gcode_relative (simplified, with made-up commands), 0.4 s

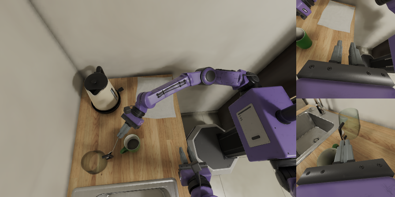R 800 -5 1039, 65 63 -42, 69 -72 0, 2. L 531 105 1123, 0 -82 -57, -100 0 0, 22. Camera 686 167 1724, -4 -46 -89, -100 9 0

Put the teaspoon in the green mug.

T1 G91 G1 X-6.4 Y18.3 Z0.6 A-0.1 B0.4 C0.3 S0.0
